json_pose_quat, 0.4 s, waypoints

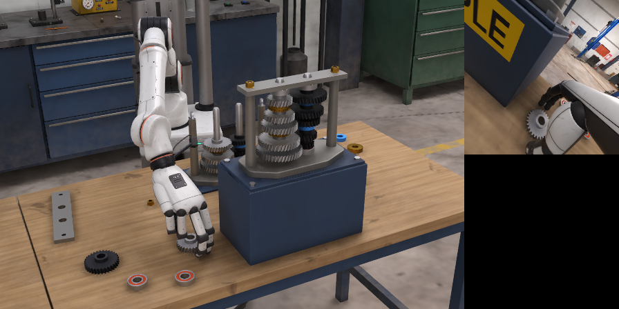R 835 9 821, 0 0 -100, 91 42 0, 91, tips 21 10 177, 34 122 178, 9 123 178, -14 57 94, -30 55 84. Base. Camera 2159 -73 1676, -90 13 -43, 16 99 -2
{"arm": {"position": [0.835, 0.009, 0.821], "rotation": [0.001, 0.538, 0.843, 0.002], "gripper": 0.091, "thumb": [0.021, 0.010, 0.177], "index": [0.034, 0.122, 0.178], "middle": [0.009, 0.123, 0.178], "ring": [-0.014, 0.057, 0.094], "little": [-0.030, 0.055, 0.084]}, "base": [0.000, 0.000, 0.000]}

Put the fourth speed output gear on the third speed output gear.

{"arm": {"position": [0.835, 0.009, 0.818], "gripper": 0.083, "thumb": [0.021, 0.017, 0.177], "index": [0.034, 0.117, 0.178], "middle": [0.009, 0.117, 0.178]}}
